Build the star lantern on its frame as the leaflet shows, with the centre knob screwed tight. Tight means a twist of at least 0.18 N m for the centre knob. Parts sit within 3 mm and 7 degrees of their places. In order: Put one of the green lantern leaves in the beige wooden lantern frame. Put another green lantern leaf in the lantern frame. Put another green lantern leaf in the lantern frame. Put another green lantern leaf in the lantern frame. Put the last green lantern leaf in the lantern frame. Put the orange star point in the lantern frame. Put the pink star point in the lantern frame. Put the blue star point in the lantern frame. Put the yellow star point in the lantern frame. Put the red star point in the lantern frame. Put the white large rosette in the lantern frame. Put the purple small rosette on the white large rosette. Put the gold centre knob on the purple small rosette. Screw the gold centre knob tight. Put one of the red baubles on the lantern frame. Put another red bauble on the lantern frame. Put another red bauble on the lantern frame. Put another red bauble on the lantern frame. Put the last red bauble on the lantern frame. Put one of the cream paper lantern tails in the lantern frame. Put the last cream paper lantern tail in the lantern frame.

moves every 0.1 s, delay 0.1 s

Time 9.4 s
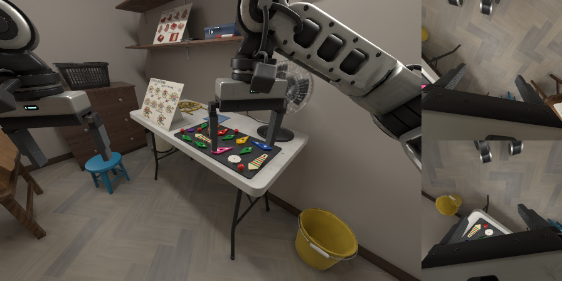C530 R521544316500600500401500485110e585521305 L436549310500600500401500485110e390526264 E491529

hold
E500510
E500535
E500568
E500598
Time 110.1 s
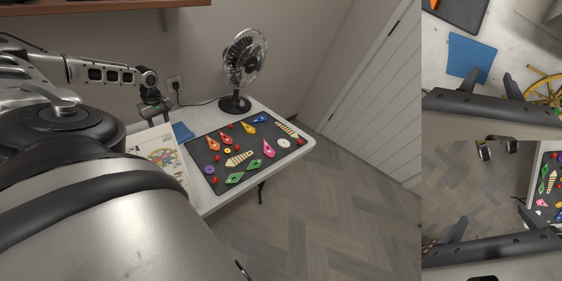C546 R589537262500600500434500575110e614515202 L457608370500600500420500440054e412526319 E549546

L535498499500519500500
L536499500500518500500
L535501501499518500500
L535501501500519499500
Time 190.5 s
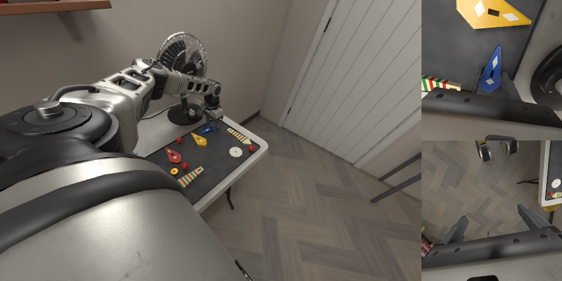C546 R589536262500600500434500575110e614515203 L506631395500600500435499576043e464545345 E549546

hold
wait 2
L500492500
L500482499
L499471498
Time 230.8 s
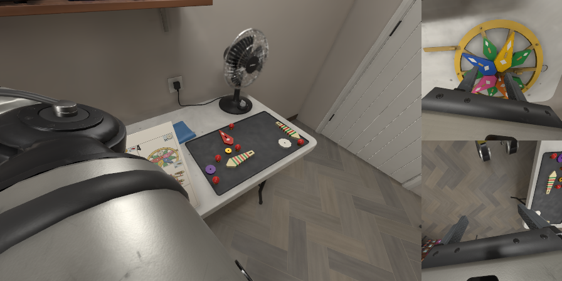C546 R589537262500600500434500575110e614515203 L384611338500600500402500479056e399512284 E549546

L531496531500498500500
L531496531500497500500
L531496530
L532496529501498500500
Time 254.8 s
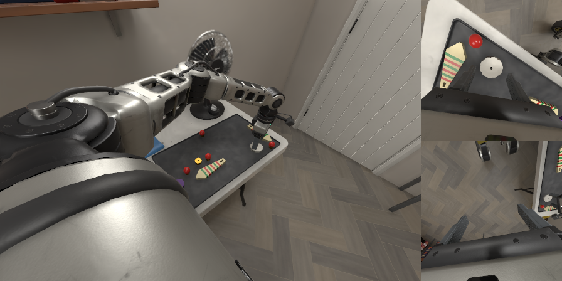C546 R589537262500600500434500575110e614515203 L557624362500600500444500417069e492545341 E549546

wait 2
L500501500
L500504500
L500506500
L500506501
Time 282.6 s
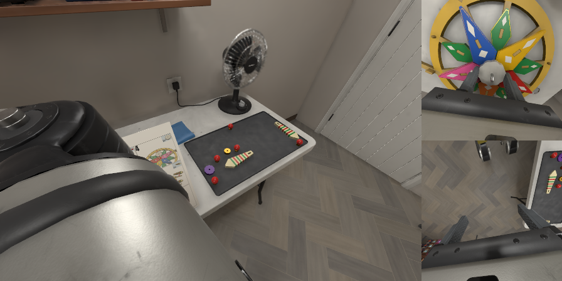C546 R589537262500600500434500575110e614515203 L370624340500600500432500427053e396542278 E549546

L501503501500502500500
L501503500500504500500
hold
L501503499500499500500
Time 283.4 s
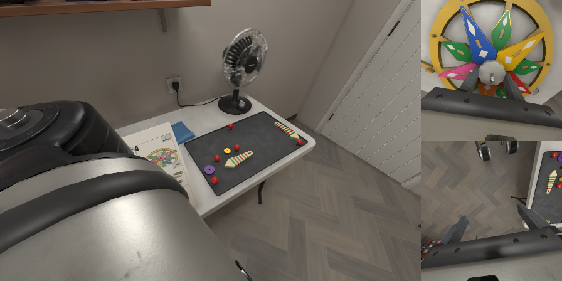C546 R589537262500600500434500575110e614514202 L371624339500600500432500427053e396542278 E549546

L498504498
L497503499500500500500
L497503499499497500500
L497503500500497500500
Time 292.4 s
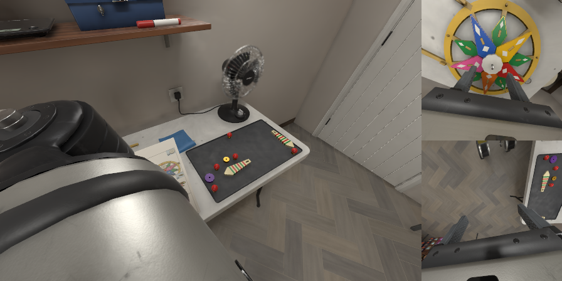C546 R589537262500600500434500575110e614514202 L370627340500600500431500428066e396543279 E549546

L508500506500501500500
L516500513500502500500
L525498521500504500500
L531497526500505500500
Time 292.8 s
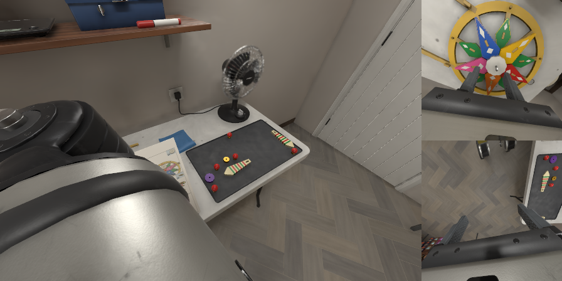C546 R589537262500600500434500575110e614514202 L377627345500600500429500430052e396543282 E549546

L534498527500505500500
L534500526499505500500
L535499525500506500500
L536497523500506499500
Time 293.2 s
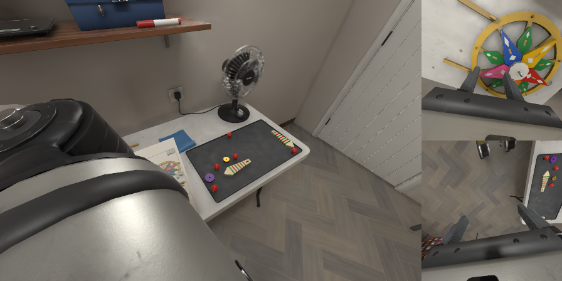C546 R589537262500600500434500575110e614514202 L392626356500600500423499436052e398542291 E549546

L537497522500506499500
L538497521500506500500
L540498520500506500500e508501520
L541498518500506500500
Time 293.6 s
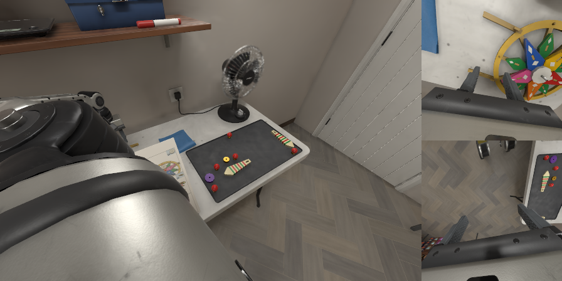C546 R589537262500600500434500575110e614514202 L409625365500600499418500443052e401541300 E549546

L543498516500506500500
L543498513500506500500
L543499509500506499500
L543500505500506499500
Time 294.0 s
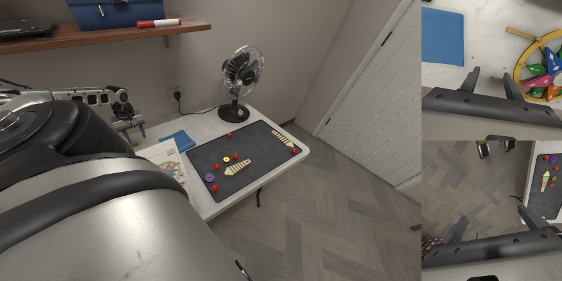C546 R589537262500600500434500575110e614514202 L425625371500600499413499450052e406540309 E549546

L543501502500506500500e510499516
L543501500500506500500e512495518
L543500499500506500500e514490521
L543500498500506500500e517488522
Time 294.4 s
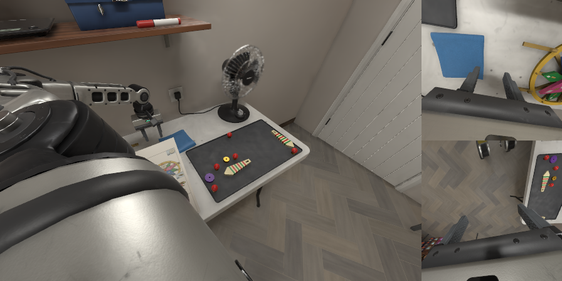C546 R589537262500600500434500575110e614515202 L444625372500600500409500458052e411537318 E549546

L544499496500506499500
L544497496500505499500
L543498494500505500500
L544498494500506500500
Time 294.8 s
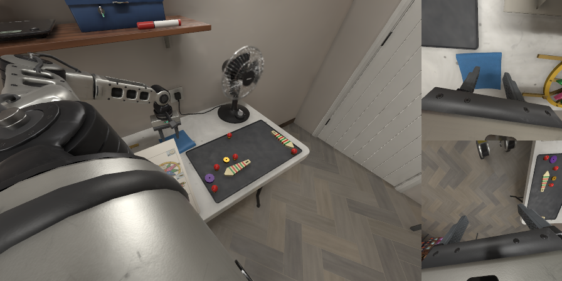C546 R589538262500600500434500575110e614515202 L466625369500600500406500467052e419535327 E549546

L542499492500506500500
L541500492500506500500
L542501490500506499500
L542501486500507499500e523502514
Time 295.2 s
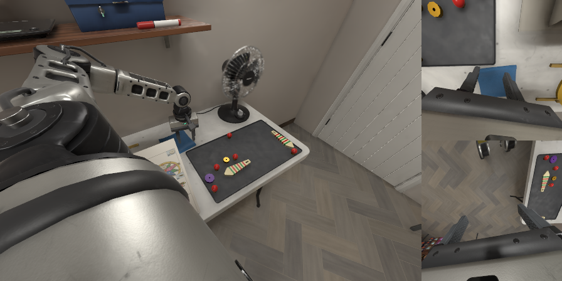C546 R589538262500600500434500575110e614515202 L484625366500600500403500476052e430534335 E549546

L534502477500508500500
L524504467500508500500
L517505462500507499500
L513507460500506499500
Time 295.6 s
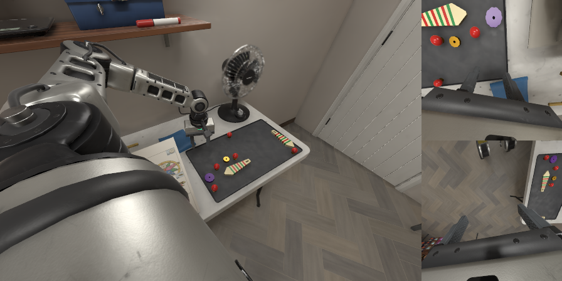C546 R589537262500600500434500575110e614514202 L495625355500600500401500486052e436534338 E549546

L511509459500505500500
L511511460500504500500
L512518464
L511525469
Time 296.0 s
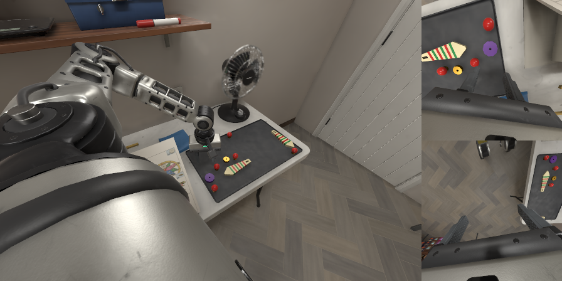C546 R589537262500600500434500575110e614514203 L501630337500600500400500493052e441536340 E549546

L506525481
L501521493
L499512499e502507500
L499504500e498505498
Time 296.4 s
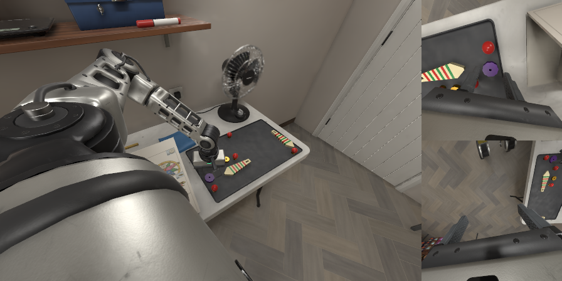C546 R589537262500600500434500575110e614514202 L503640330500600500400500493052e447541342 E549546

hold
hold
hold
L501500503
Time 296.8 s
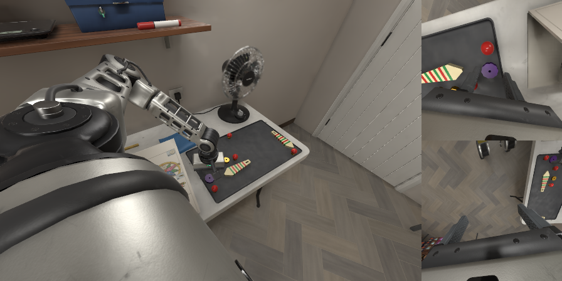C546 R589538262500600500434500575110e614515202 L503641330500600500400500493052e446542342 E549546

L501501505
L502502505
L502504504
L501505502
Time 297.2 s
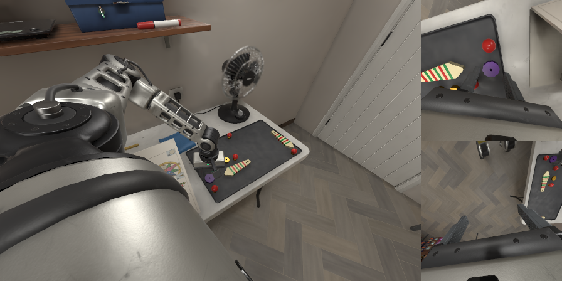C546 R589538262500600500434500575110e614515202 L503642333500600500400500493052e447542342 E549546

L500505501
L500505501
L501506500
L501506499
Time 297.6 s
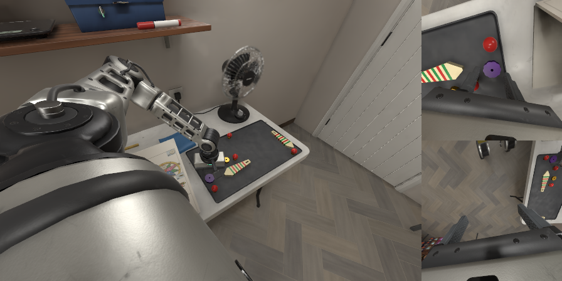C546 R589538262500600500434500575110e614515202 L504644333500600500400500493052e449543342 E549546

L501505499
L500505500
L500506501
L500506500
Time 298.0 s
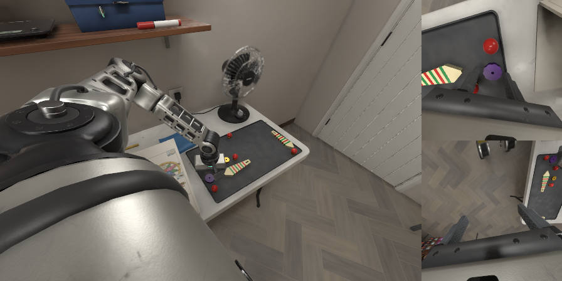C546 R589538262500600500434500575110e614515202 L504647333500600500400500493052e450545342 E549546

hold
L500500500
hold
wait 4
L500500500500500500491
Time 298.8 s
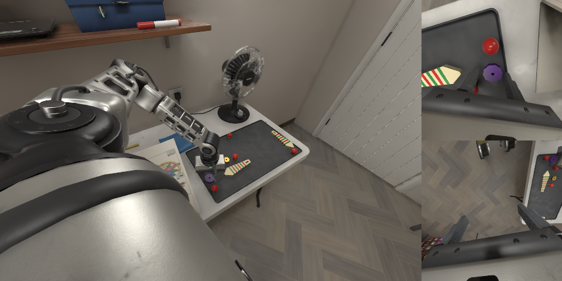C546 R589538262500600500434500575110e614515202 L504647333500600500400500493052e450545342 E549546

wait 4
L500501500
L500502500
hold
hold
L499502500500500500460
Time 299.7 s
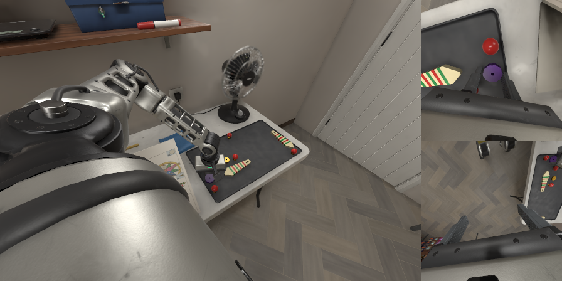C546 R589538262500600500434500575110e614515202 L504648333500600500400500493043e450545342 E549546

L499502500500500500460
L500502500500500499490
L500500500500500500490
L500500500500500500490
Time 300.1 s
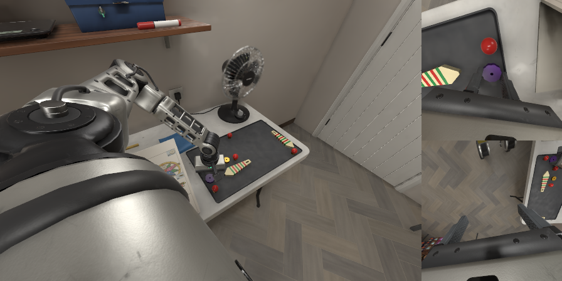C546 R589538262500600500434500575110e614515202 L504647333500600500400500493038e450545342 E549546

hold
hold
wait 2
L500491500
L500480500
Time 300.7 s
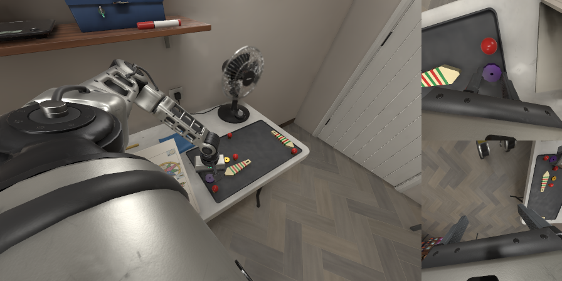C546 R589538262500600500434500575110e614515202 L503646333500600500400500493038e449544342 E549546

L500468500
L500461502
L496466515
L492476529
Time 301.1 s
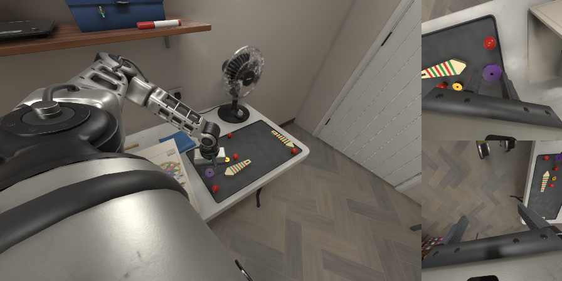C546 R589538262500600500434500575110e614515202 L503631335500600500400500493038e441539340 E549546

L489484538500499501500
L487487540
L485490541500499500500
L482492540
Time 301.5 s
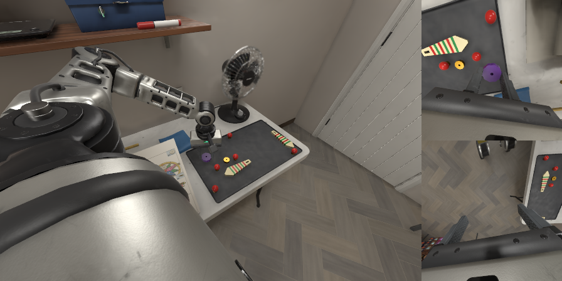C546 R589538262500600500434500575110e614515202 L498626350499600500400499492038e436536338 E549546

L476494537500499500500
L469496531
L463498523501499500500
L460499515
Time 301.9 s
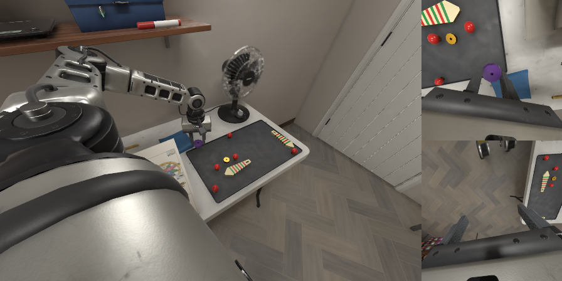C546 R589538262500600500434500575110e614515202 L487623365500600499400500491038e429535334 E549546

L458500510500499500500
L458501508
L456501507500499501500
L455501506e481498482
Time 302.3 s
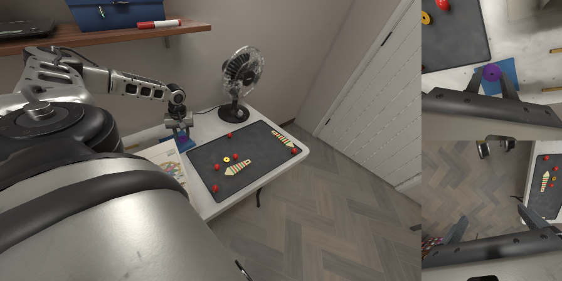C546 R589538262500600500434500575110e614515202 L468623369500600500401500489038e420533327 E549546

Re500501501 L455500505500499500500e481500481
L456498503500499500500e482500481
L457498504e485499482
L456500504500499501500
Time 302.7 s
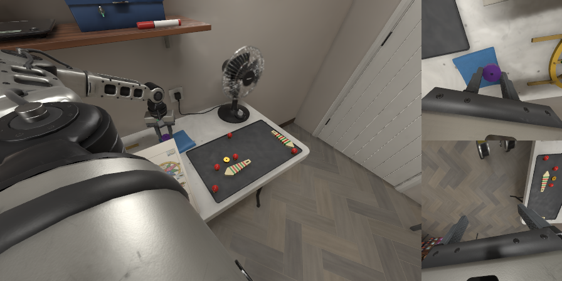C546 R589538262500600500434500575110e614515202 L449623371500600500401500488038e412533319 E549546

L455500501500498500500
L455500495
L456499490500499500500
L457499486500499501500
